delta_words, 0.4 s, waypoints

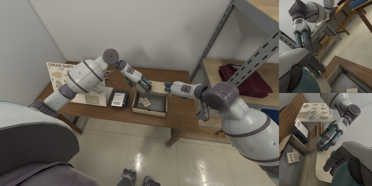R 205 508 378, 10 85 52, -88 -16 44, 66, tips 22 15 153, 29 101 155, 6 102 155. L 0 552 454, 30 95 7, -85 24 47, 107, tips 21 6 153, 30 -121 154, 6 -122 155. Base. Camera 755, 0 80 59, 100 0 0

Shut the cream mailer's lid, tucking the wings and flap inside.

R right 28 up 20 away 37 tipnear 15 cw 5 tipleft 10 open 1t500500500i500500500m500500499 L down 2 tipaway 0 close 1t500500500i499500500m500501500
